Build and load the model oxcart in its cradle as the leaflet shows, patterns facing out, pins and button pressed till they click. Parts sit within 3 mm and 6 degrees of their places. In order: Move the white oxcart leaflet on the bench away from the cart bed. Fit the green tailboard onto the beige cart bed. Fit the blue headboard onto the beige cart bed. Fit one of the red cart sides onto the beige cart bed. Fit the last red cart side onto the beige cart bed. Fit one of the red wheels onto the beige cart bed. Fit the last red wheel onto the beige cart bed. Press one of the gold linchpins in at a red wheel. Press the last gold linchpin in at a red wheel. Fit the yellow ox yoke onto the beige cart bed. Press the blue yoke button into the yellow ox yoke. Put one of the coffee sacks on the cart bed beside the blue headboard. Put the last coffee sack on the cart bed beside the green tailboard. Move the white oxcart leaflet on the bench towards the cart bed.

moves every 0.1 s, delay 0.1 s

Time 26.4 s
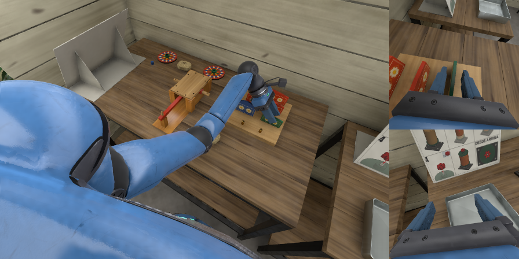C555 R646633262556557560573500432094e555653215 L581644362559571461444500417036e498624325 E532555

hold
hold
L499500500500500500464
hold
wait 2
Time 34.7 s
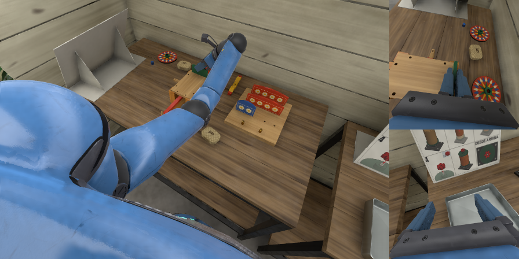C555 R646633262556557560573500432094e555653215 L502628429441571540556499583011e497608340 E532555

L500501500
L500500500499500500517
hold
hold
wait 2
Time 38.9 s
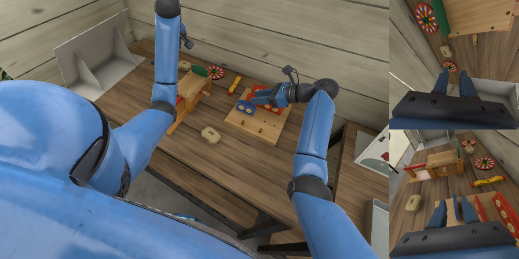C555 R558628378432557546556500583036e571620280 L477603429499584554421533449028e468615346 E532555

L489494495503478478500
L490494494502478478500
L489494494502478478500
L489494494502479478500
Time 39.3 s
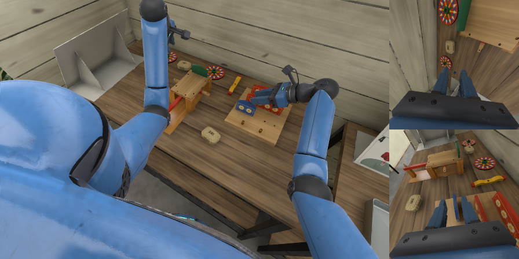C555 R558628378432557546556500583036e571619280 L472601427508580559457556429028e463618345 E532555

L489494493502479477500
L490494493501479476500
L490494493500480476500
L489494492500481476500
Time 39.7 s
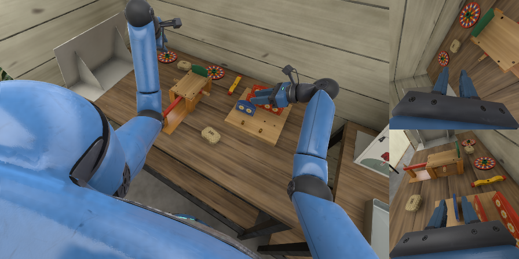C555 R558628378432557546556500583036e571619280 L467598424515575564504564424028e457621343 E532555

L489494492500481476500
L489494492499481476500
L490493492498481475500
L490493491498482475500
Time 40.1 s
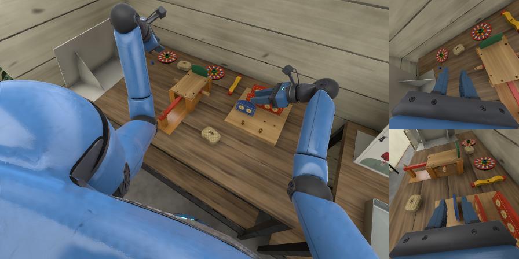C555 R558628378432557546556500583036e571619280 L462596421522569569548553431028e452624340 E532555

L490494491498482475500
L490494491498483474500
L491494492497485476500
L491496493497488480500
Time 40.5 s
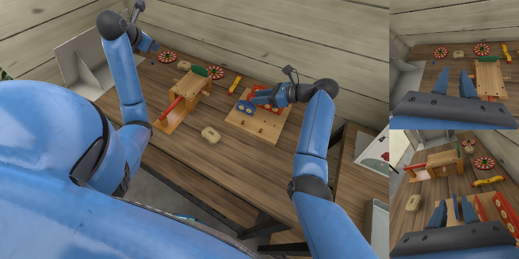C555 R558628378432557546556500583036e571619280 L458593417529562573581525447028e446627337 E532555

L494497494498491485500
L496497496498494490500
L498498498499497495500
hold
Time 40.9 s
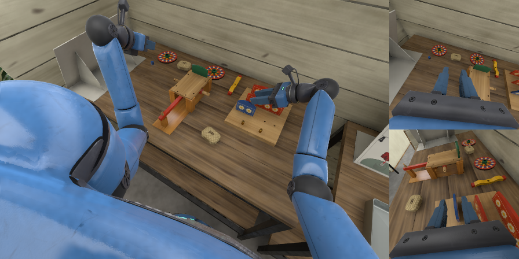C555 R558628378432557546556500583036e571619280 L455591415532558575591501460028e443628335 E532555

hold
L500500500500500500500
R500501500
R497505501
R494511503500499500500
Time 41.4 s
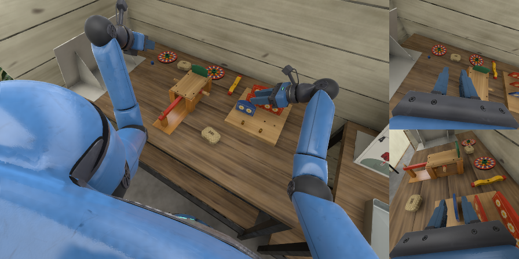C555 R558629378432557546556500583036e571620280 L455591415532557575592500460028e443628334 E532555

R492514504
R492514504
R493513504
R493511503
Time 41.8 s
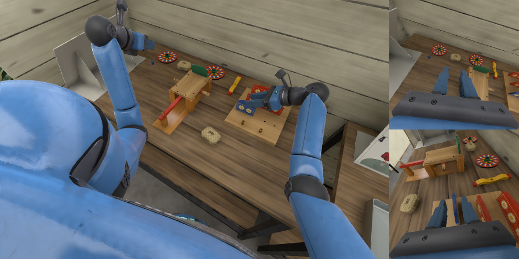C555 R554635380432557545555500583036e569620280 L455591415532558575592500460028e443628334 E532555

R494510503
R495510503
hold
R499501500
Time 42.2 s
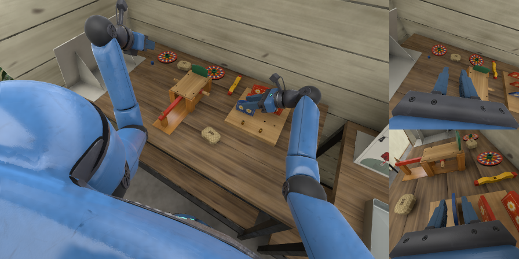C555 R552639382432557545555500583036e568620280 L455591415532558575592500460028e443628334 E532555

hold
R500500500500500500464
hold
hold
hold
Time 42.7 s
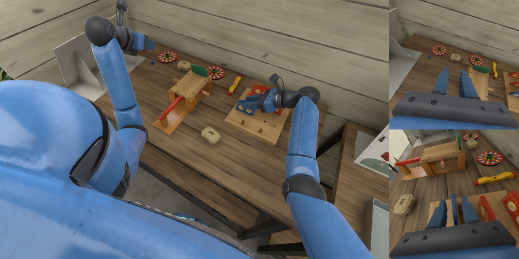C555 R552639382432557545555500583030e568620280 L455591415532558575592500460028e443628334 E532555

hold
hold
hold
hold
R500493499
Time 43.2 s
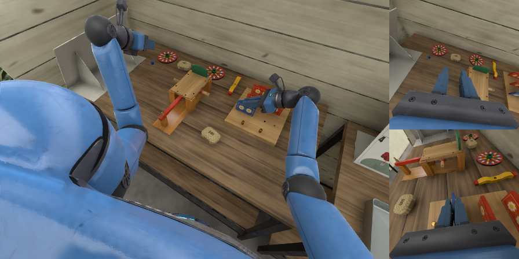C555 R552639382432557545555500583011e568620280 L455591415532558575592500460028e443628334 E532555

R500487500
R497484501
R492483501
R484479502
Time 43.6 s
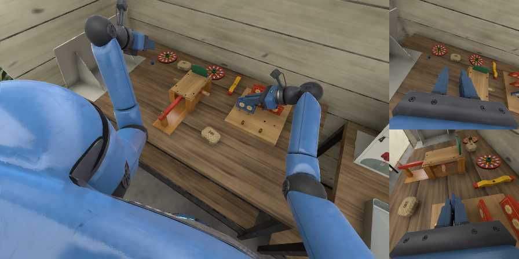C555 R551634382432557545555500583011e568620281 L455591415532558575592500460028e443628334 E532555

R474474505
R463471507
R454470508
R448473510
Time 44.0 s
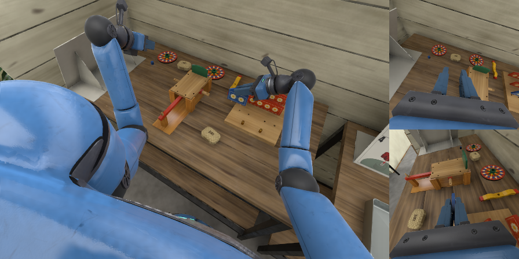C555 R538623385432557545555500583011e563617284 L455591415532558575592500460028e443628334 E532555

R445478511
R443484510
R442490510
R441496511
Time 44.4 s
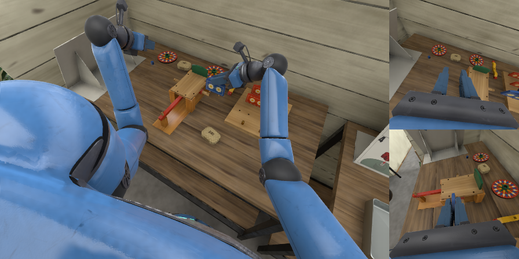C555 R513614390432558545555500584011e551612290 L455591415532558575592500460028e443628334 E532555

R443502511
R448506509
R456508508
R468507506
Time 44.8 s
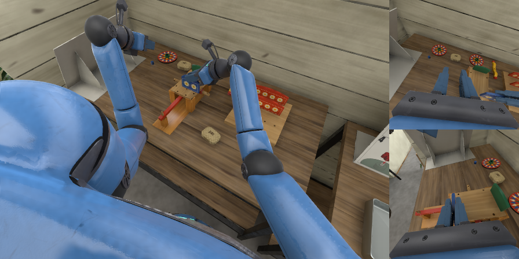C555 R489615395432557545555500584011e539607293 L455591415532558575592500460028e443628334 E532555

R480506504
R490503502
R498501500
hold
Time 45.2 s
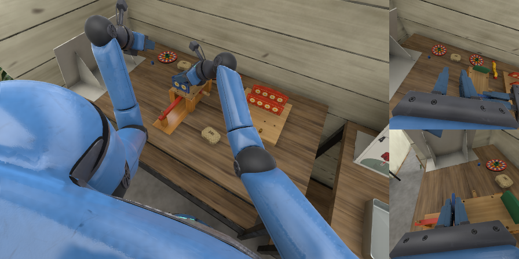C555 R481617397432557545555500583011e533603294 L455591415532558575592500460028e443628334 E532555

hold
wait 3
R500501500
R500503500
R500504500
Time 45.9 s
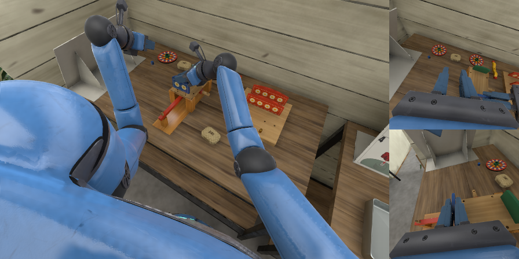C555 R481618397432557545555500583011e533604294 L455591415532558575592500460028e443628334 E532555

R500504500
R500504500
R500504499
R500504499
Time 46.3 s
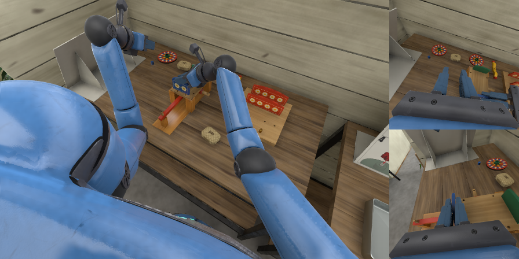C555 R481620397432557545555500583011e533604293 L455591415532558575592500460028e443628334 E532555

R500504500
R500504500
R500503500
R500503500
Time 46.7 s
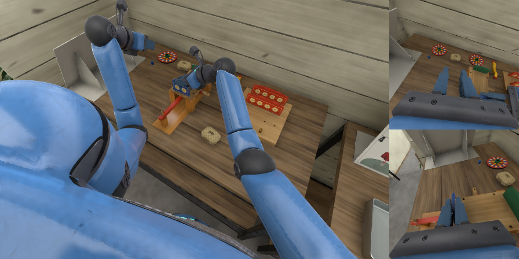C555 R481622397432557545555500583011e533605293 L455591415532558575592500460028e443628334 E532555

hold
hold
R500501499500500500517
hold
hold
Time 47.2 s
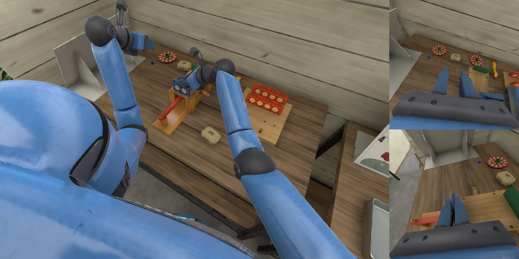C555 R481623397432557545555500583011e533605293 L455591415532558575592500460028e443628334 E532555

hold
hold
R500499500
hold
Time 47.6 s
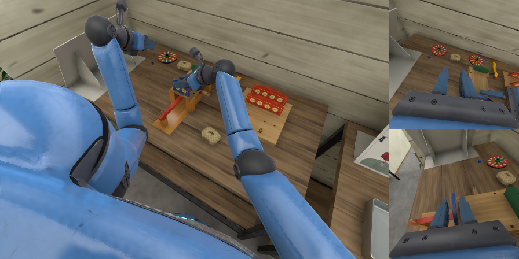C555 R481623397432557545555500583028e533605293 L455591415532558575592500460028e443628334 E532555

hold
hold
R504492498
R508485495
R512481493
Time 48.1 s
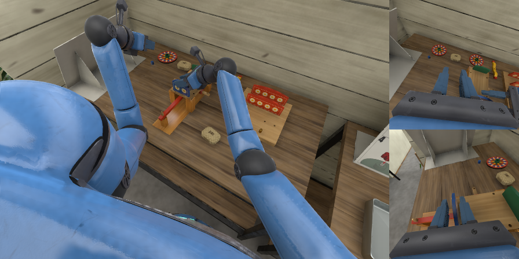C555 R482620396432557545555500583028e534605293 L455591415532558575592500460028e443628334 E532555

R515480491500501500500 L502500499
R522482488500504500500 L509502498500503500500
R530486485500507500500 L519505497500508500508
R541487481500510500500 L531509495500513501500
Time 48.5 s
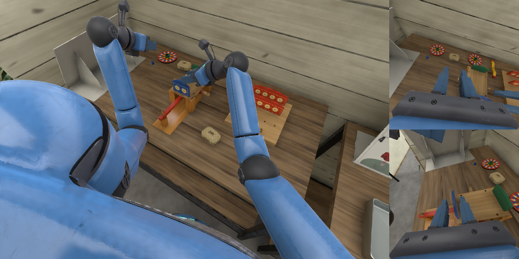C555 R490613391434557548559500581028e537610291 L457592414535558574590500457028e444629334 E532555

R548486477500512500500 L543512493500517501500
R552485476499513500500 L553515491500521501500
R553485475499513500500 L559517489499524501500
R553485475500513500500 L561518488499525501500
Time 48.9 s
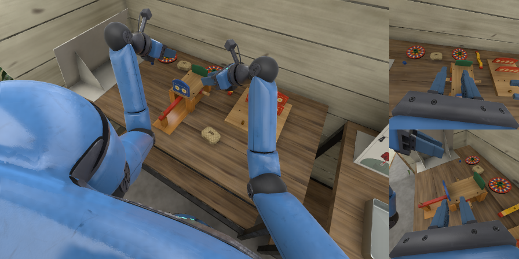C555 R511606381444557560573500568028e544621284 L478598411553559561575501433036e449631332 E532555

R553486476500513500500 L560518488500524501500
R553485475500513500500 L560518488500524501500
R553485475500514500500 L559518488499525501500
R553485475499514500500 L559518488499525501500
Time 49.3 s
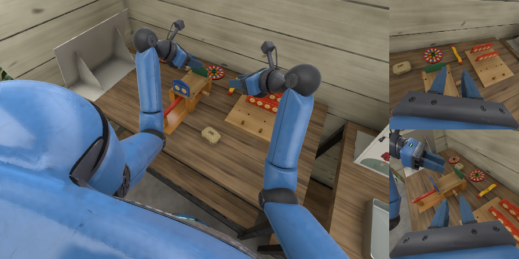C555 R535599369457557570585500552028e553627278 L505607405571560537545502411036e458632331 E532555

R552485476499513500500 L558518488500525501500
R548487478500511500500 L558517487500525501500
R541489481500510500500 L558517487500525501500
R530492486499508500500 L557518488500524501500
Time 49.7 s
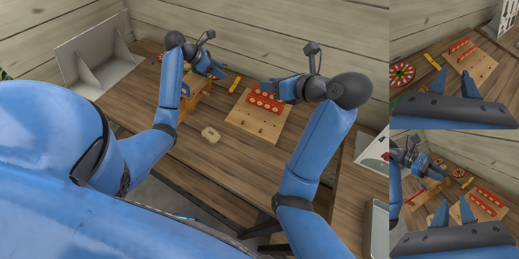C555 R556593358471557577594500535028e562629274 L531615399578562507508502400036e469629333 E532555

R520494491499505500500 L556518488499524502500
R510497496 L555518488499525502500
R503499499500501499500 L554517488500524501500
L548515489500521501500
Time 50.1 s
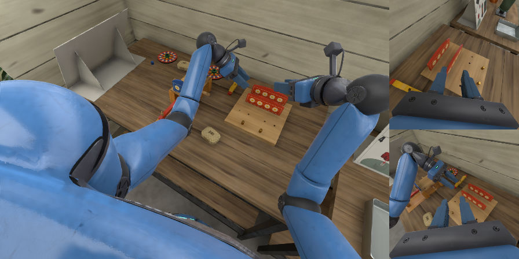C555 R564591355476557578596500529028e566628273 L556623392574563477470500405036e482620338 E532555

L541513491500518501500
L531509494501514501500
L520506496501509501500
L509503499500504500500
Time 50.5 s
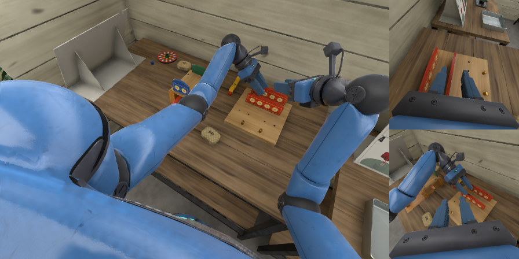C555 R563592355477558578596500529028e565628273 L572629388564564459446500416036e495605343 E532555

hold
L499499501
hold
hold
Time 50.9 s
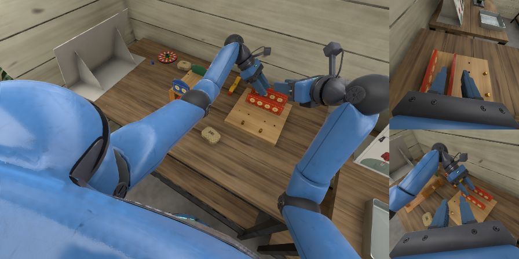C555 R563592355477558578596500529028e566628273 L574629388564564457444500417036e497601344 E532555

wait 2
L503506498
L506512496
L508515495
L508514495
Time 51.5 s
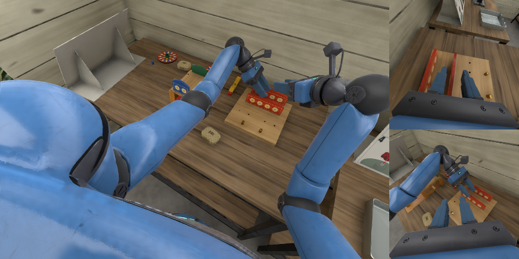C555 R564591355477558578596500529028e566628273 L575632387564564457445500417036e497602344 E532555

L506513496
L505512496
L505511496
L505509497
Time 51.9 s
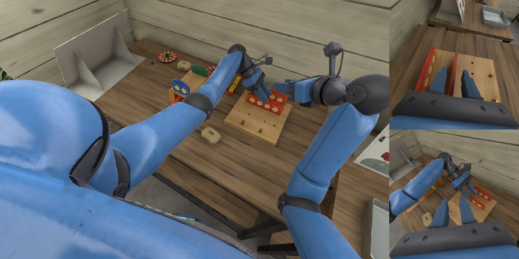C555 R563592355477558578596500529028e566628273 L578638385564564457444500417036e498603342 E532555

L503505498
hold
L500500500
L500500500500500500464
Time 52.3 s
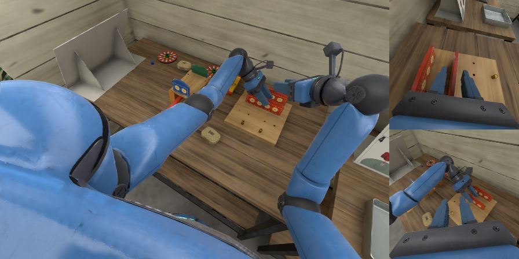C555 R563592355477558578596500529028e566628273 L579641384564564457445500417036e499603342 E532555

hold
hold
hold
hold
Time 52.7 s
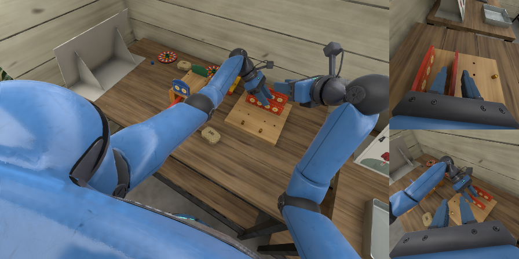C555 R563592355477558578596500529028e566628273 L579641384564564457445500417029e499603342 E532555

hold
hold
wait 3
L499493500
L499487500
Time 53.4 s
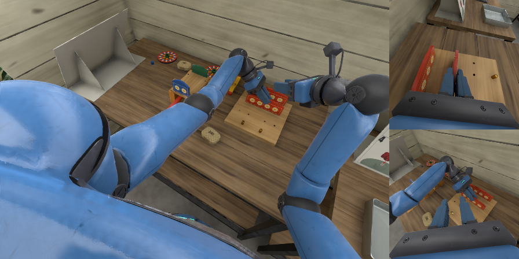C555 R563592355477558578596500529028e566628273 L579641384564564457445500417011e499603342 E532555

L498485500500498500500
L495485501500496500500
L488482504500490500500
L480478507500483500500
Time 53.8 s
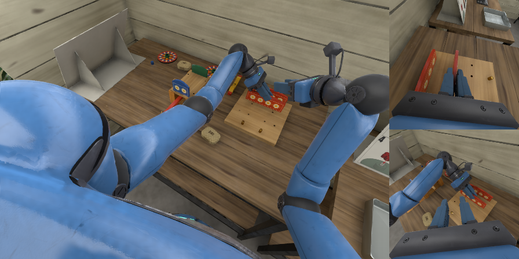C555 R563592355477558578596500529028e566628273 L578635385565564460447500415011e498605341 E532555

L472476509500478500500
L466473510500475499500
L460474511500472499500
L456477513499471500500
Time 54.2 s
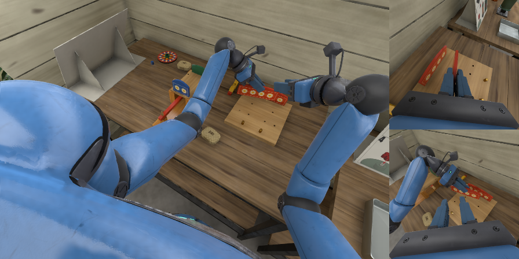C555 R563592355477558578596500529028e566628273 L566625389575564483477500403011e489620335 E532555

L453482514499470500500
L451487515500470500500
L448492515500470500500
L447496515500470500500
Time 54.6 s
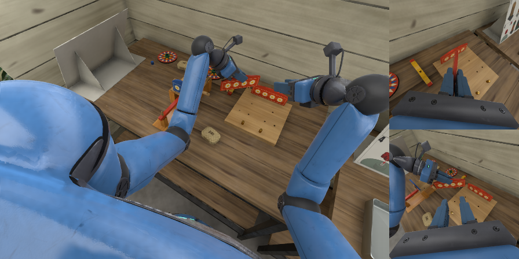C555 R563592355477558578596500529028e566628273 L546616396575564517523500403011e479630329 E532555

L447500515500470501500
L447504514500471501500
L452507513500473500500
L458508511500476500500
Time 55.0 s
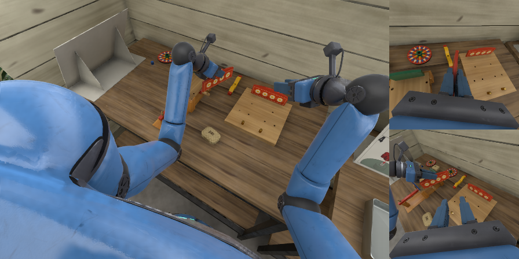C555 R564592355477558578596500529028e566628273 L522616402560564548563500422011e471637323 E532555

L468508508500482501500
L478507506500488501500
L489504503500494501500
hold
